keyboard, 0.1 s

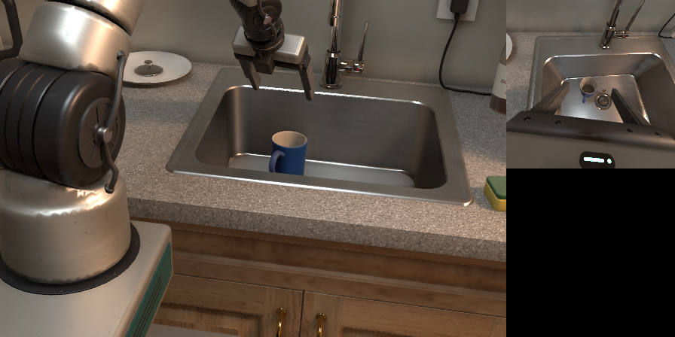R 76 520 1215, 23 79 57, 92 0 -38, 103. Camera 766, 2 50 86, 100 -3 0

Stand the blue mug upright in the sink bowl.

esc
